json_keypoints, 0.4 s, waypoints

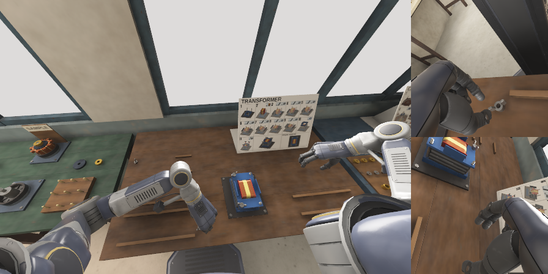R 345 -490 937, 0 0 -100, 36 93 0, 60, tips 15 9 124, 24 84 125, 6 85 125, -10 41 66, -22 39 59. L 200 -6 847, -4 -3 -100, 84 55 -5, 7, tips 15 -31 124, 16 -62 125, 6 -43 74, -10 -40 66, -21 -40 59. Base. Camera 110 -10 1454, 65 -7 -76, -10 -99 0
{"right": {"points": [345.9, -490.0, 1056.7, 331.0, -527.4, 936.8, 359.6, -452.6, 936.6], "thumb": [15.2, 9.3, 124.3], "index": [23.6, 84.0, 125.3], "middle": [6.5, 84.7, 125.2], "ring": [-9.9, 40.5, 66.0], "little": [-21.6, 39.3, 59.4]}, "left": {"points": [204.4, -3.0, 966.9, 210.9, 1.2, 846.4, 188.5, -13.5, 847.7], "thumb": [15.2, -30.8, 124.2], "index": [15.6, -62.0, 125.3], "middle": [6.3, -43.2, 74.3], "ring": [-10.3, -40.1, 65.6], "little": [-21.0, -39.6, 59.0]}, "base": [0.0, 0.0, 0.000]}

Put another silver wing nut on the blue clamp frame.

{"right": {"points": [345.9, -489.8, 1056.8, 331.1, -527.2, 936.9, 359.5, -452.6, 936.7], "thumb": [15.2, 9.2, 124.3], "index": [23.5, 83.8, 125.3], "middle": [6.5, 84.5, 125.2], "ring": [-10.0, 40.7, 65.1], "little": [-21.3, 39.2, 58.9]}, "left": {"points": [204.3, -2.6, 940.8, 211.0, 1.9, 820.3, 188.3, -12.9, 821.6], "thumb": [15.4, -31.1, 124.0], "index": [15.5, -61.9, 125.3], "middle": [6.2, -43.3, 74.4], "ring": [-10.3, -40.5, 65.5], "little": [-21.4, -39.6, 58.4]}}
